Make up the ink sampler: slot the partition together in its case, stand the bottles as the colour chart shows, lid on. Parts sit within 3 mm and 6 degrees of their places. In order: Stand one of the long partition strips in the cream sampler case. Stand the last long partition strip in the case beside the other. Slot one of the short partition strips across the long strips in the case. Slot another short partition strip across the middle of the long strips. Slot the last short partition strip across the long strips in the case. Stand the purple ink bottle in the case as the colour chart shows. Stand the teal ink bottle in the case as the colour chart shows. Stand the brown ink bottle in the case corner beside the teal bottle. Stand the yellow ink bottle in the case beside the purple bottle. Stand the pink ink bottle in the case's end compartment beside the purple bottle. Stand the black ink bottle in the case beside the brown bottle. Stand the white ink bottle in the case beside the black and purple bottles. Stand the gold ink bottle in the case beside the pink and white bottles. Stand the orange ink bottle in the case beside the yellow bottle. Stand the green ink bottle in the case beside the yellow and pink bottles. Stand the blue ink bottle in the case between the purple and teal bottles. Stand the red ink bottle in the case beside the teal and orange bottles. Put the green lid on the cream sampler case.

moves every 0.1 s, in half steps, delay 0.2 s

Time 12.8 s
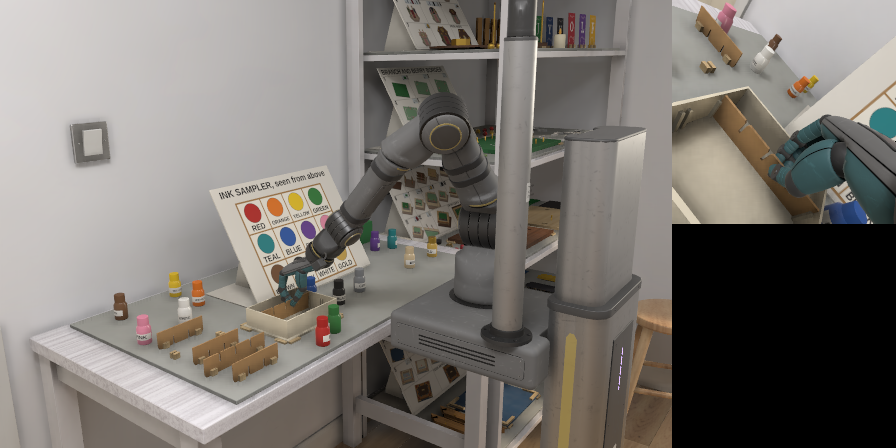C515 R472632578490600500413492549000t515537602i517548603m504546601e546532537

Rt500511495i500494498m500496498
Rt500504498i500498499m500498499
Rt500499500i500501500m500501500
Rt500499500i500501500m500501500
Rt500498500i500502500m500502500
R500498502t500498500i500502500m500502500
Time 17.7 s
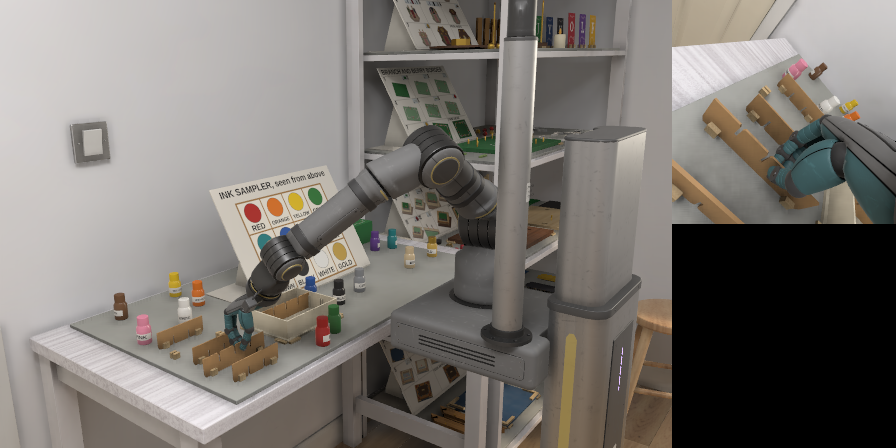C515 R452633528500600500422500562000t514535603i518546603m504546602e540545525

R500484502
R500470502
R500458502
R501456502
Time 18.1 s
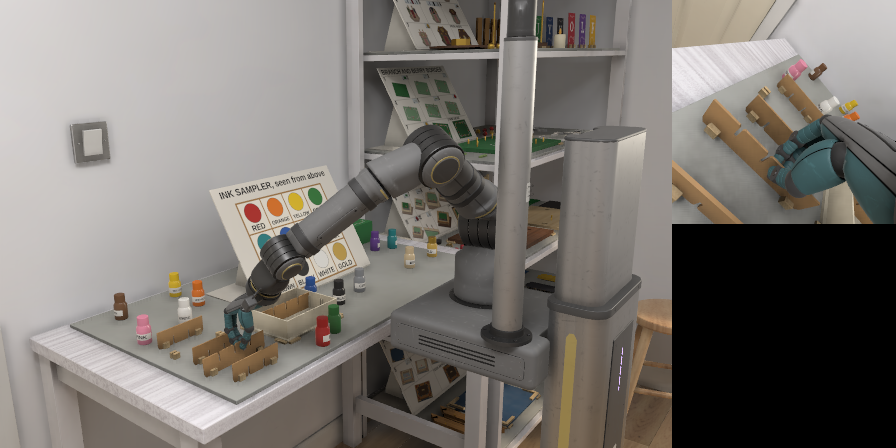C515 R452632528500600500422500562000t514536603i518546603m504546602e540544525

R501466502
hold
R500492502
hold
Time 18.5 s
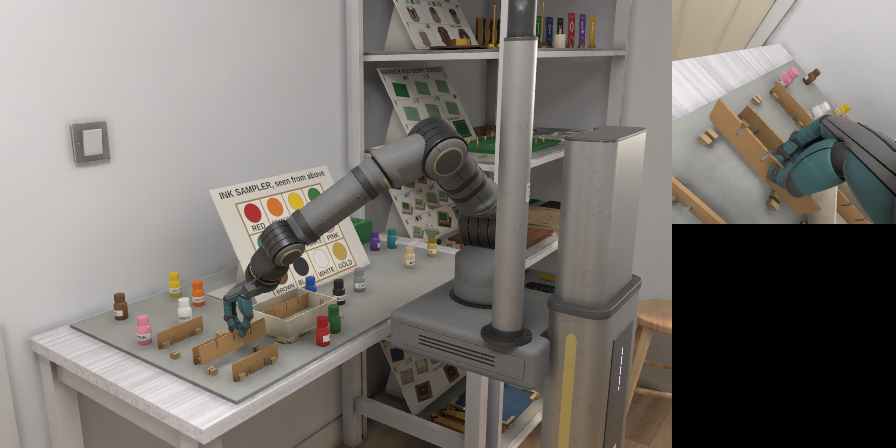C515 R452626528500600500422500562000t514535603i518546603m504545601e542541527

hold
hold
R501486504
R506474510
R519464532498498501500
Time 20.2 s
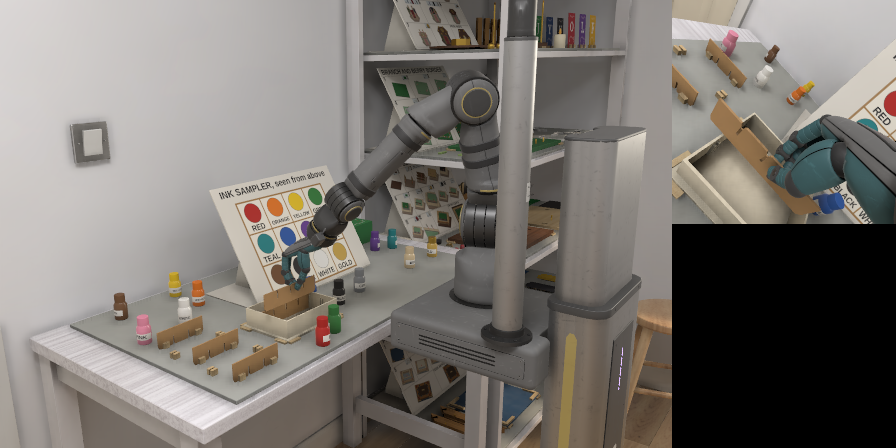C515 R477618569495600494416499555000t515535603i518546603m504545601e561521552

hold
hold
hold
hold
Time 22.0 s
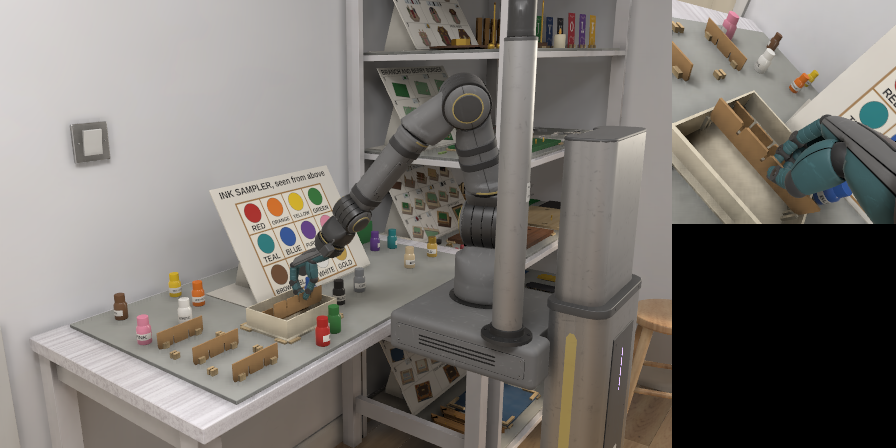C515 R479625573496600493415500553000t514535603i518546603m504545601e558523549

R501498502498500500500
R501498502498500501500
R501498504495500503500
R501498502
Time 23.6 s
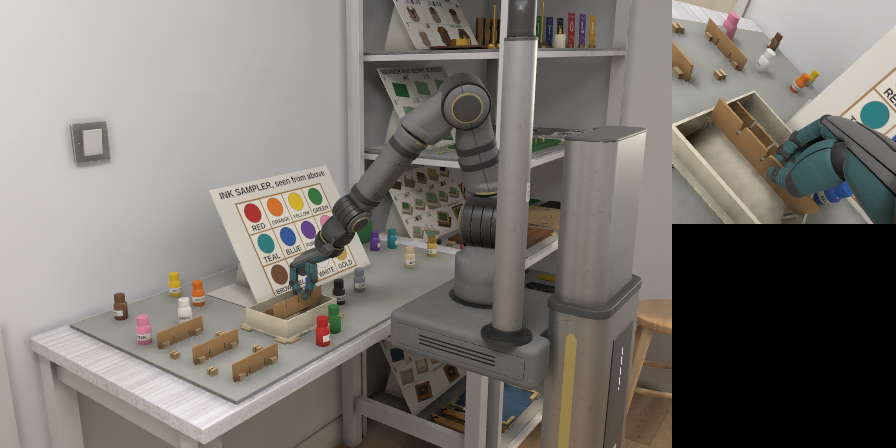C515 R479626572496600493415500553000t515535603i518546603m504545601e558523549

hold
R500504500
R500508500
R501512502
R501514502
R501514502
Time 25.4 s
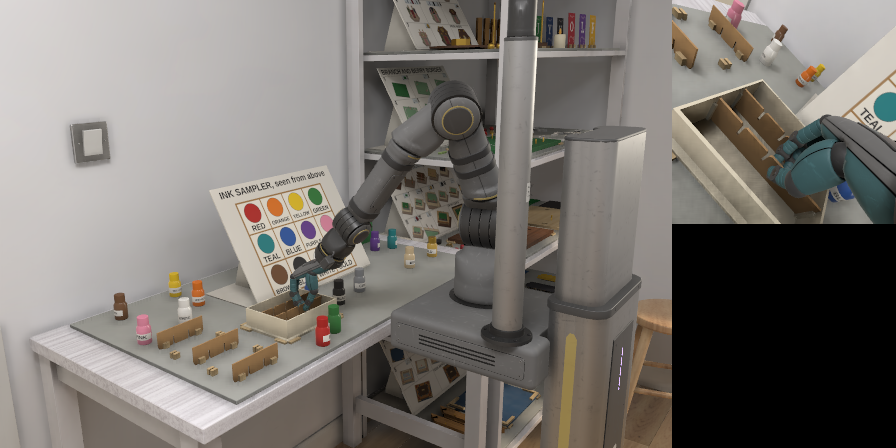C515 R479632572496600493415500553000t515535603i518546603m504544601e552527543

R500500502500502500500t500506498i500496499m500497499
Rt499500500i500499500m500499500
Rt500499500i500501500m500501500
Rt500499500i500502500m500502500
Rt500498500i500503500m500503500
Rt500498500i500503500m500503500
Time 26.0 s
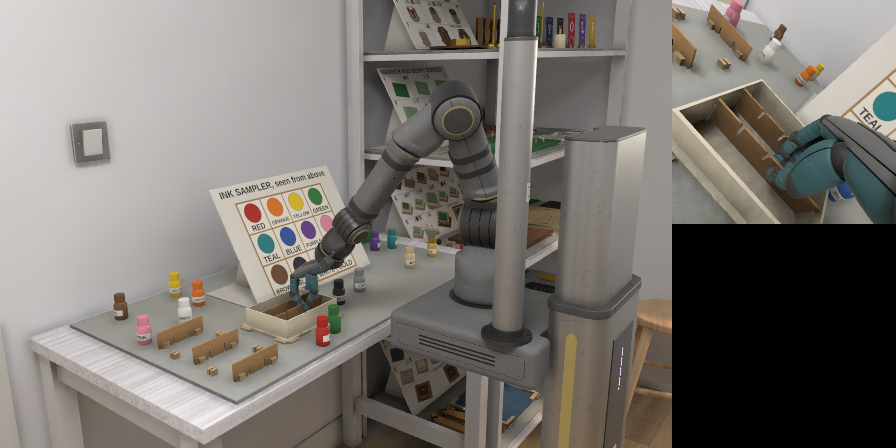C515 R479632573496600493415500553000t514533603i519547604m504545601e552527543

R501488502t500496500i500503500m500503500
R500472500t500494500i500503500m500503501
R499442498t499493501i499504501m500505503
R497424489t499494501i499504501m500505503
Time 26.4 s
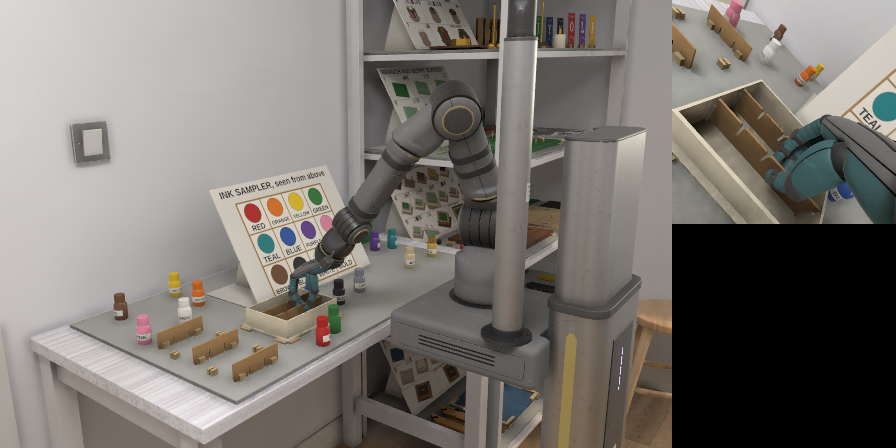C515 R479631573496600493415500553006t514531603i519551604m504549601e552526543

R486428459502502499500t499496501m500504502
R474448425502504499500i500502501m500503501
R462470397503506497500
R458486384503506497500
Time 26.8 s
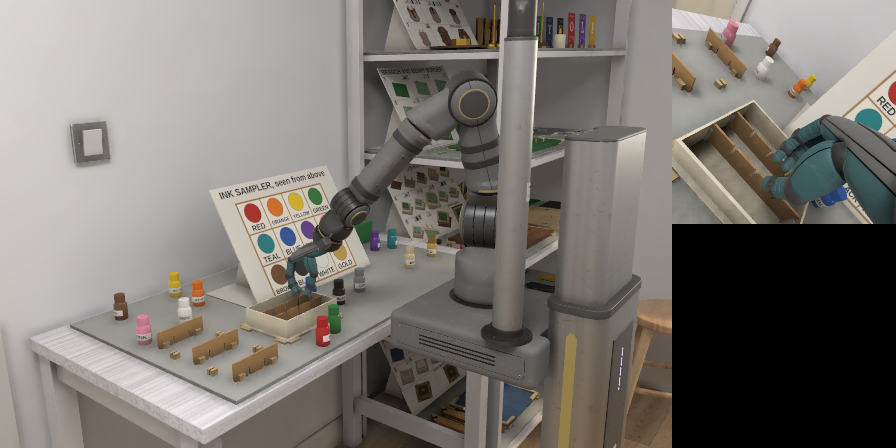C515 R478620569496600494416500554018t513524604i518555605m504554604e561522551

R455496377503508497500
R456500373503508497500
R456502373503508497500
R456502373503508497500
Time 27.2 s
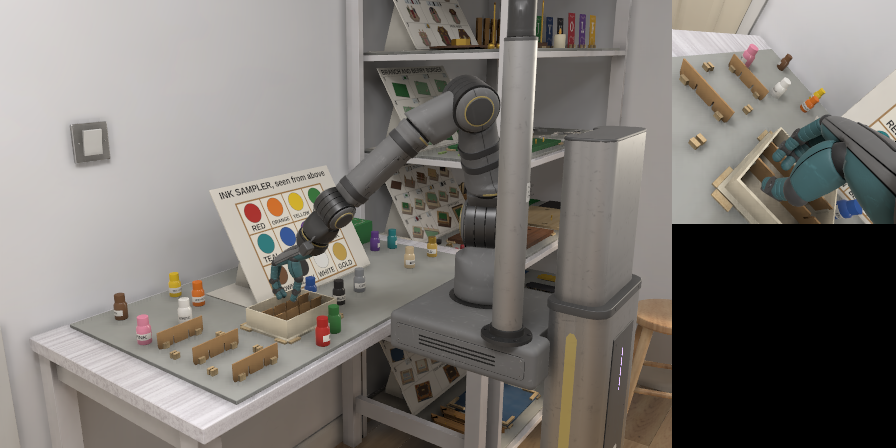C515 R471618550497600496418500557019t513524604i518556606m504555605e559524544

R456502373503508497500
R457506377502506499500
R463522395502506499500
R471538418
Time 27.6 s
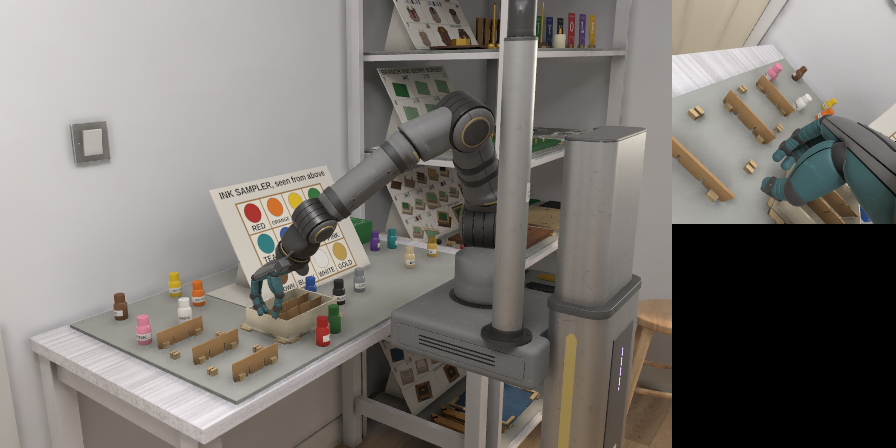C515 R464618530499600499421500561019t513523604i518556606m504556605e554531532

R482546450
R492544475
R498530493500500500500
hold
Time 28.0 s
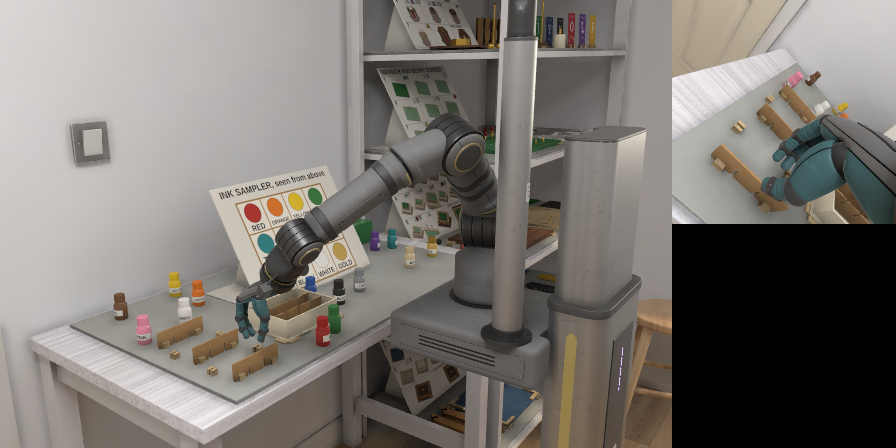C515 R460624517500600500422500563019t513523604i518556606m504556605e549539524

hold
hold
hold
R500512502
R500524502
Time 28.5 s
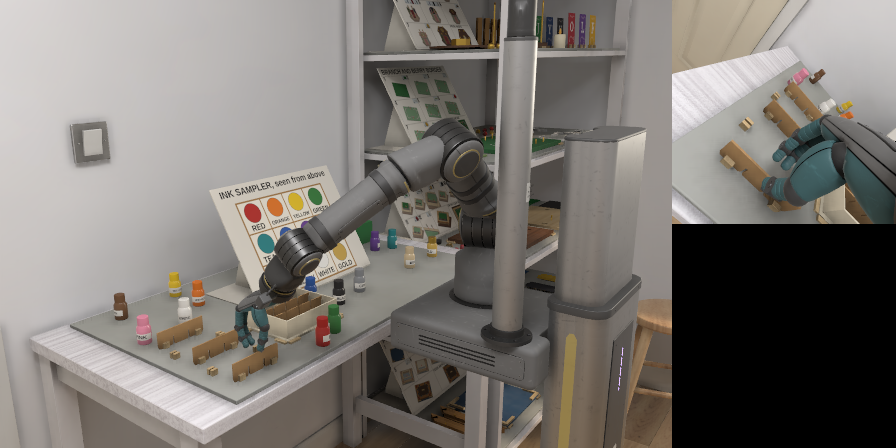C515 R459627516500600500422500563019t513523604i518556606m504556605e547542522

R500534502
R500534502
R501526502
hold
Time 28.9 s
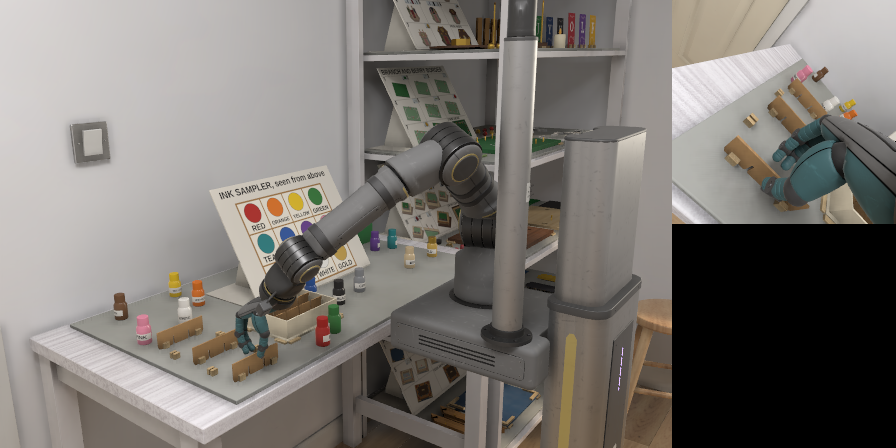C515 R459630516500600500422500563019t513523604i518556606m504556605e547543521

hold
R500500502
hold
hold
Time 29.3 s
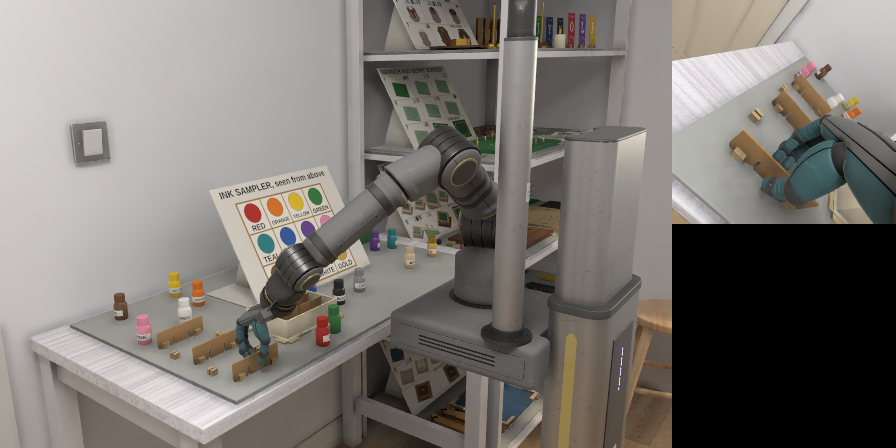C515 R459633516500600500422500563019t513523604i518556606m504556605e546545520

hold
Rt500506500i500496500m500496501
Rt501512498i500492498m500492497
Rt501513497i500492498m500492497
Rt502514496i500492497m500492496
Rt502512496i500492497m500492496
Rt502512495i499492497m500493496
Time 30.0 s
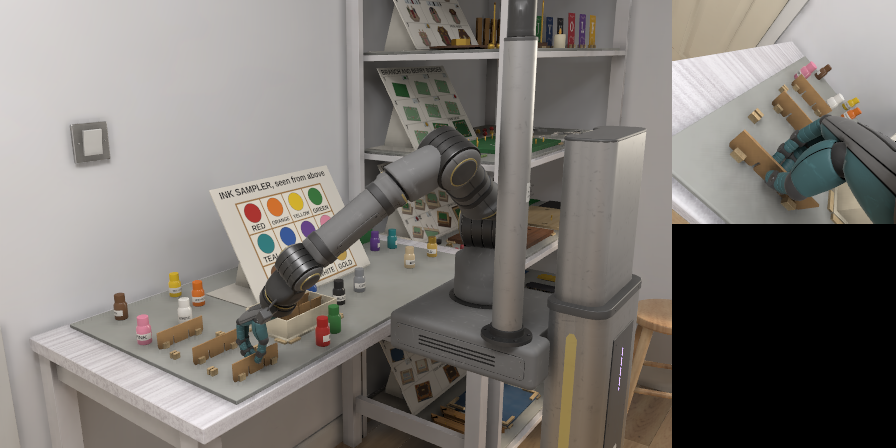C515 R459633516500600500422500563003t514533603i518549604m504549603e546545520

Rt502515493i499492497m500493496
Rt501516492
Ri500492496m501493496
hold
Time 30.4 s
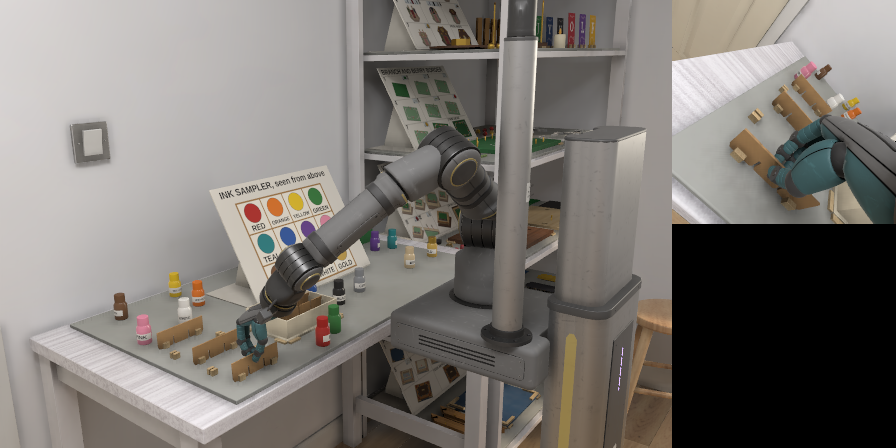C515 R459633516500600500422500563000t514536602i518546603m503546602e546545520

hold
R499484504
R500470502
R500458502
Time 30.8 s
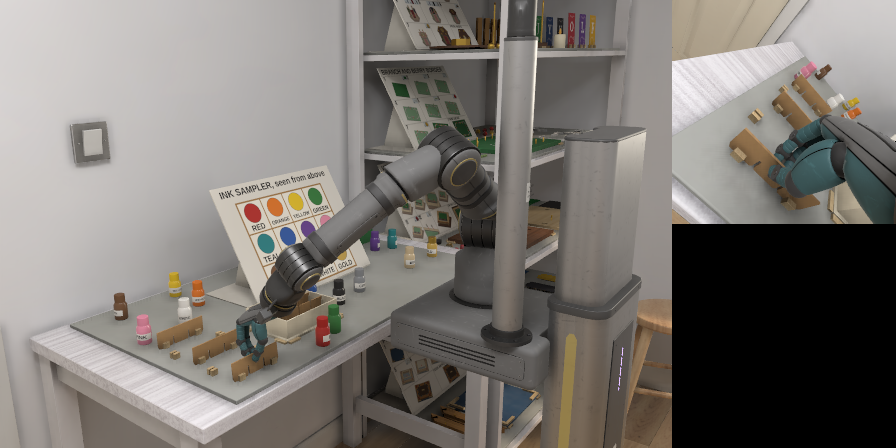C515 R459633516500600500422500563000t514537602i519546603m504547602e546545520

R501456502
R501466502
hold
hold
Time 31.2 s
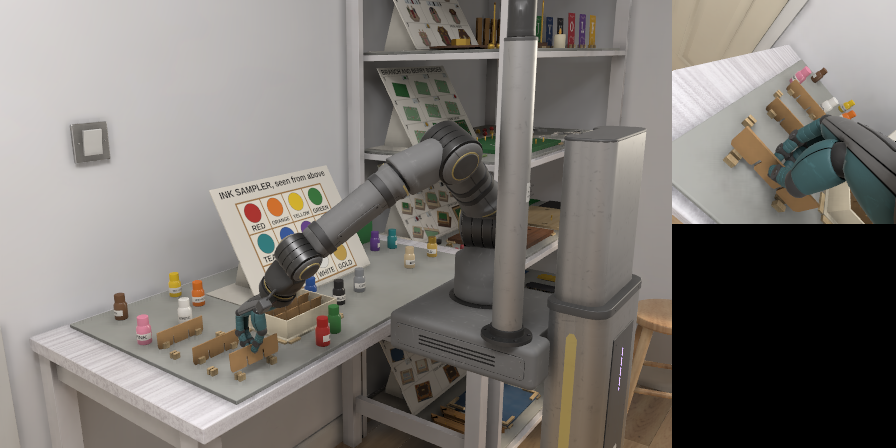C515 R459628516500600500422500563000t515537602i519547603m504546602e547542522

hold
hold
R499486504
R496472507500502500500
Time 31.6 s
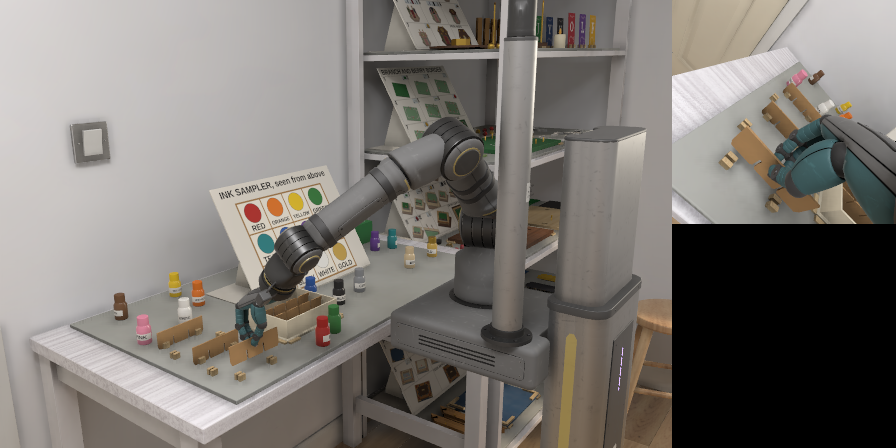C515 R459625516500600500422500563000t515537602i519547603m504546602e548541523

R484464521500514500500
R473466534500526500500
R460476550500538500500
R454486558502544499500
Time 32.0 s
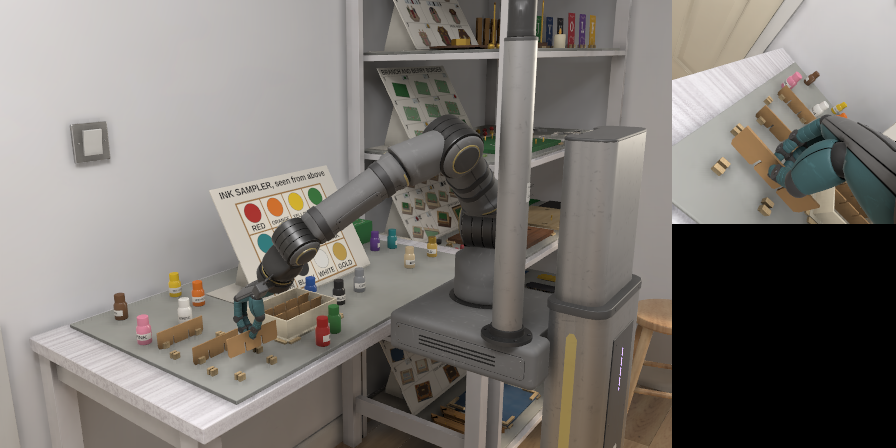C515 R458622517500600500425500566000t515537602i519547603m504546602e548540524

R451492562502548499500
R451496564502548499500
R454498565502550500500
R463498565502550500500
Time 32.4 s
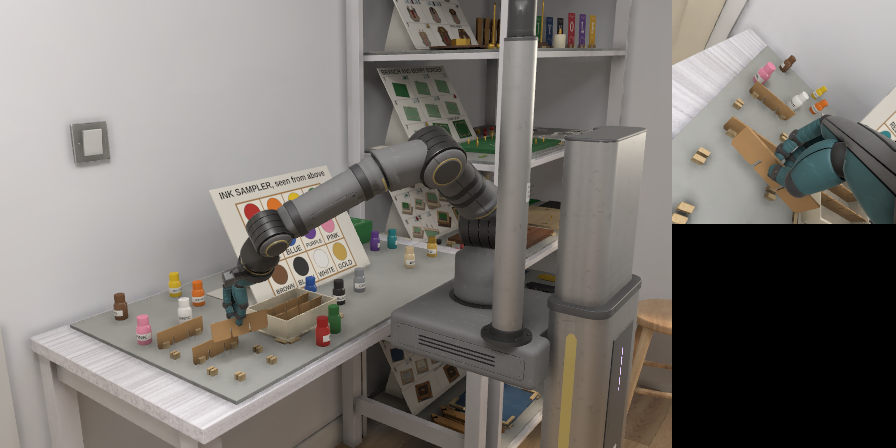C515 R451619526501600501443499582000t515537602i519547603m504546602e541545524

R475498566502548500500
R486498569502548500500
R499498570504548501500
R511498571504550501500
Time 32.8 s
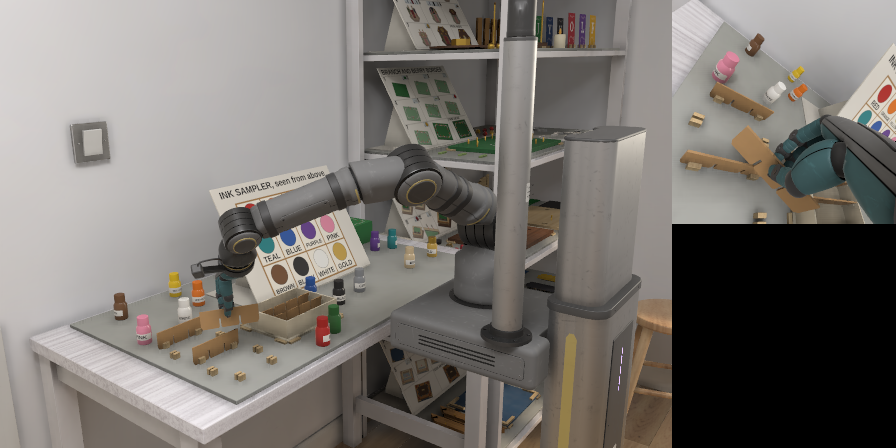C515 R445619536501600502468498595000t515537602i519547603m504546602e531553526

R524496574504550501500
R536496575502550500500
R552496577502548500500
R565498579502548500500
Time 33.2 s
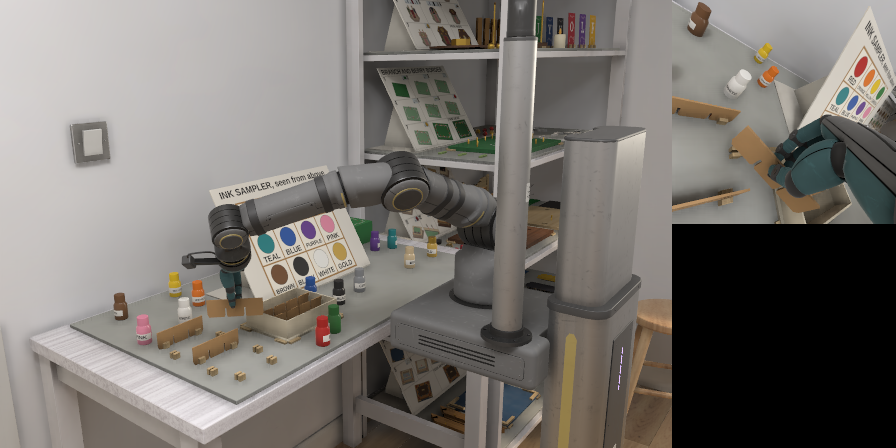C515 R447619548501600504495496600000t515537602i519547603m504546602e527556529

R578496582504550501500
R586498582504550501500
R593496582504550501500
R595498582504548501500
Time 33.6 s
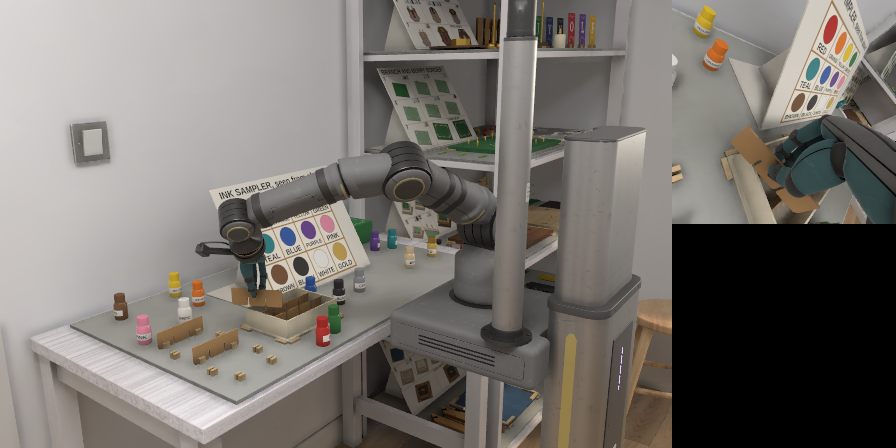C515 R457618561501600504522495597000t515537602i519547603m504546602e528552531

R591498579504546501500
R584502573502542500500
R563512553502532500500
R539522535502520499500
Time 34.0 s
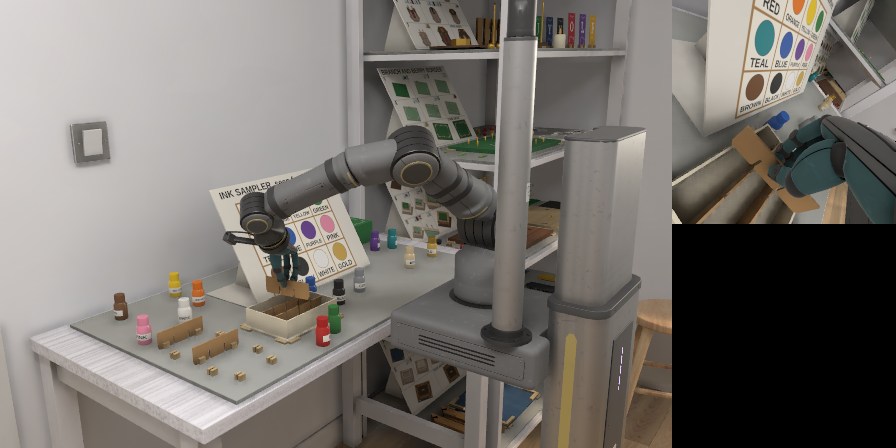C515 R471618574502600506547494588000t515537602i519547603m504546602e532545532

R518520517
hold
hold
hold
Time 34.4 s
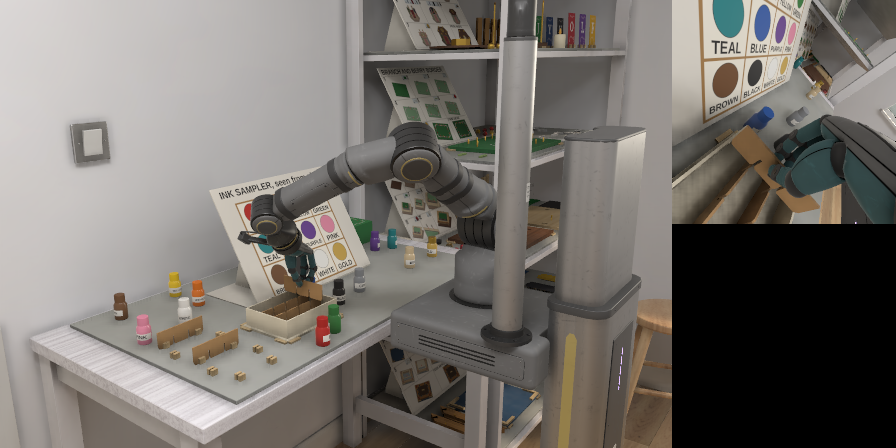C515 R478621579503600507557493582000t515537602i519547603m504546602e533544533

hold
R500504500
R500506500498498500500
R500512502
R501514502
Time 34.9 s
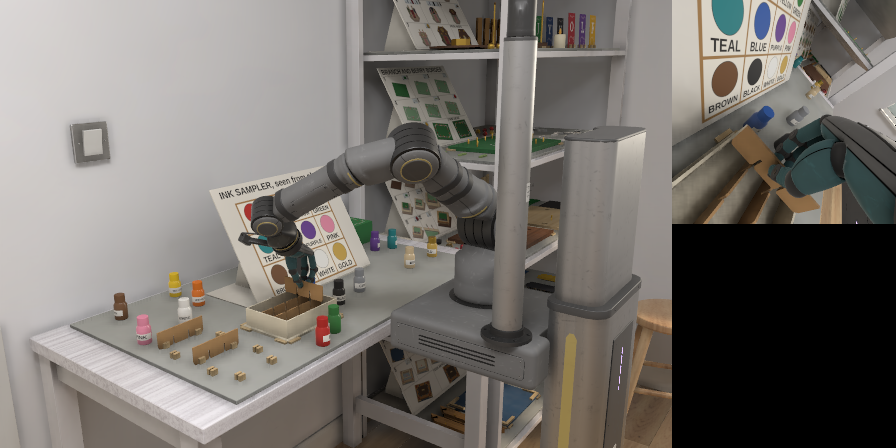C515 R478622579503600507557493582000t515537602i519547603m504546602e533544533

R501516502
R501516502
hold
hold
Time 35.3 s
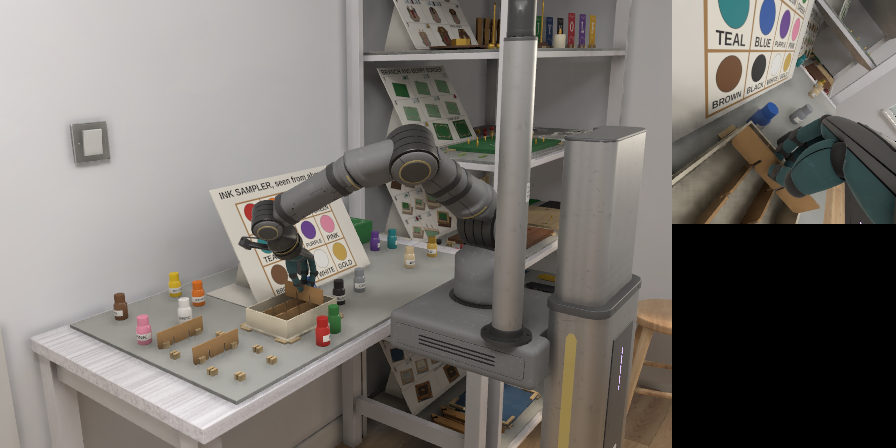C515 R478624579503600506556493582000t515537602i519547603m504546602e532545533

hold
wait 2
R500502502
R501506502
R501510502
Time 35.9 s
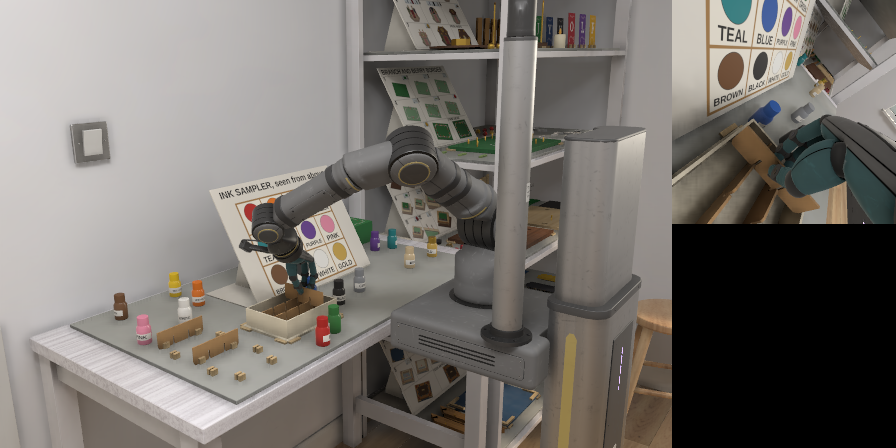C515 R478625579503600506556493582000t515537602i519547603m504546602e532546533

R501512502
R500512502
R500514500
R500514500
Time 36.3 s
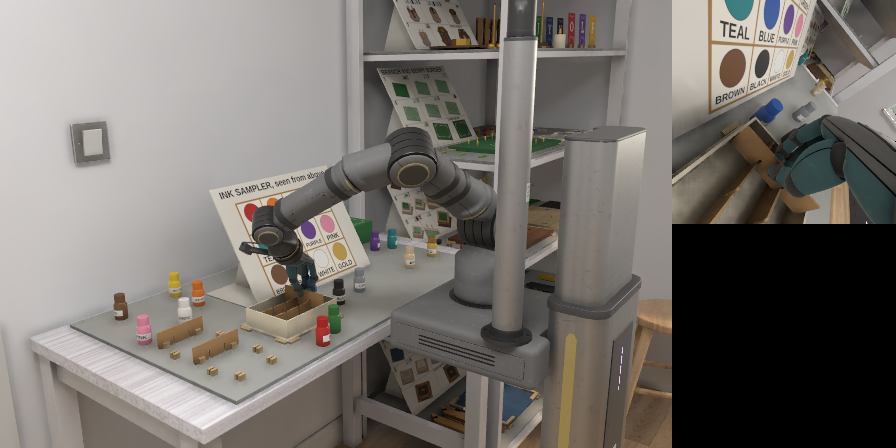C515 R478627579503600506556493582000t515537602i519547603m504546602e531546533

R502512500
R501512502
R501512502
R500512502
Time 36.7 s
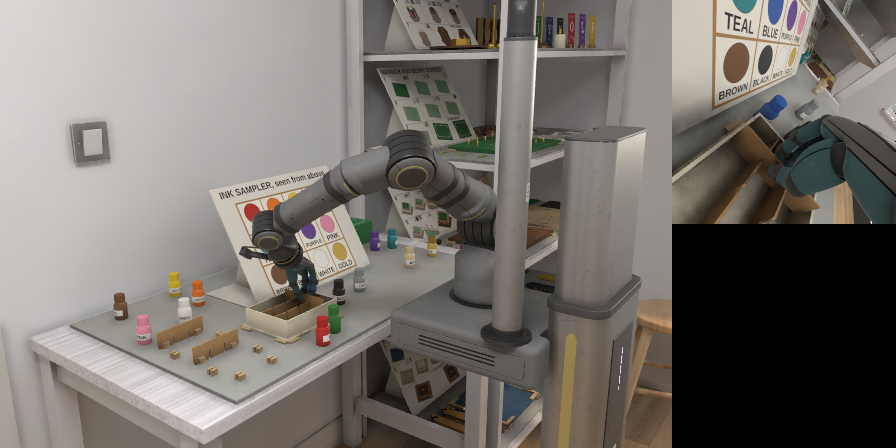C515 R478629579503600506556493582000t515537602i519547603m504546602e530547533

R500512502
R500512502
R501512502
hold
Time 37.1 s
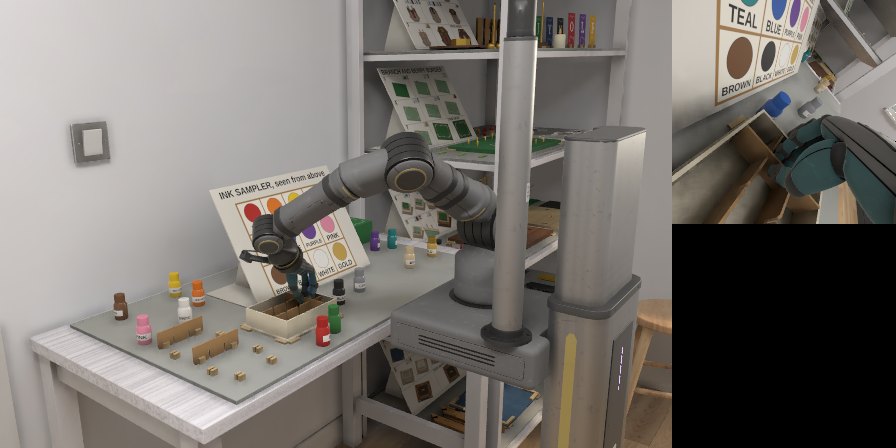C515 R478631579503600506556493582000t515537602i519547603m504546602e530548533

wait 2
Rt500508496i499496498m500497498
Rt499500500i500499500m500499500
Rt500499500i500501500m500501500
Rt500499500i500502500m500502500
Rt500498500i500502500m500503500
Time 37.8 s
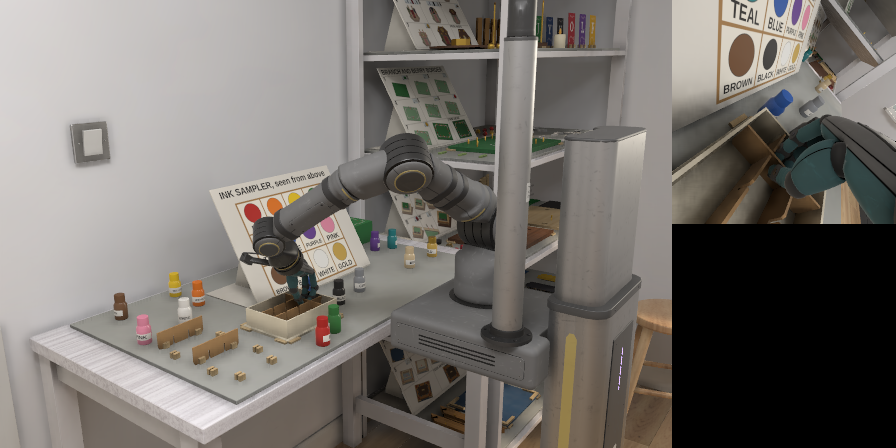C515 R478632579503600506556493582000t515536602i519547603m504546601e529549532

R500498500t500498500i500503500m500503500
R500486502t500497500i501503500m500503500
R500468502t500494501i500503501m500502501
R498438500500498500500t499492501i499503501m500503502
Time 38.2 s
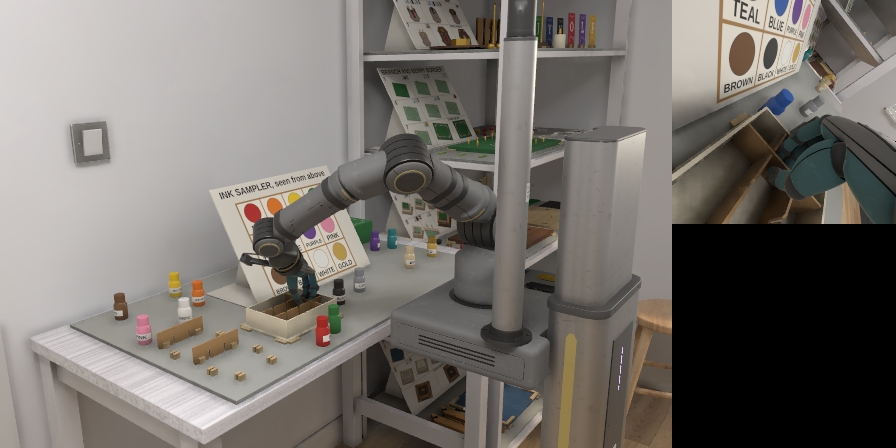C515 R478632579503600506556493582003t515534602i519550603m504549602e529549532

R495416497500492500500t499493502m500504503
R486424488498480500500t499494501i499502501e530468497
R476450479498468500500i499502501m500503502e526478494
R470476474497458497500e519488490
